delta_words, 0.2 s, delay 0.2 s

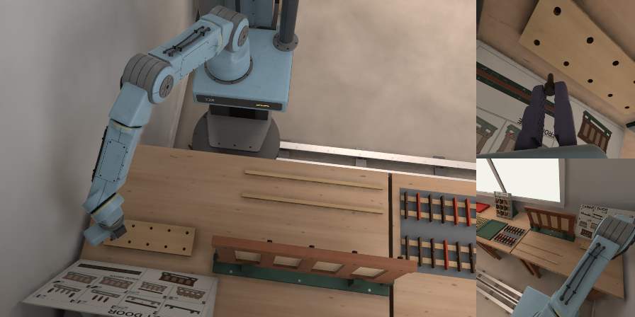R -369 1189 309, -7 99 -13, 74 14 65, 11. Base. Camera 1287, -2 91 41, 100 2 0

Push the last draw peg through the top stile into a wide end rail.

R right 63 up 29 away 3 tipnear 14 ccw 6 tipleft 8 close 11 B500500500
